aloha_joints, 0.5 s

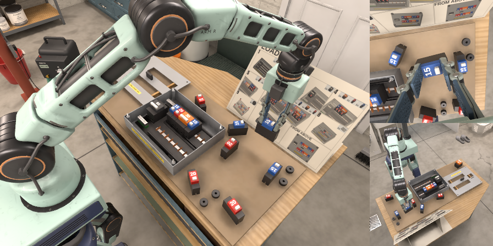R joints 20 51 1 63 -1 66 -25, 627 -209 179, -1 0 -100, 10 -99 0, 37. Torso joints 426. Base. Camera 80 -432 774, 43 50 -75, 75 -66 -1
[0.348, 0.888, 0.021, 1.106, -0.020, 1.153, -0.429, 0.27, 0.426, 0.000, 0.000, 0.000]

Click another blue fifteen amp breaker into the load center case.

[0.146, 0.680, -0.135, 1.496, 0.102, 0.980, 0.312, 0.18, 0.426, 0.000, 0.000, 0.000]
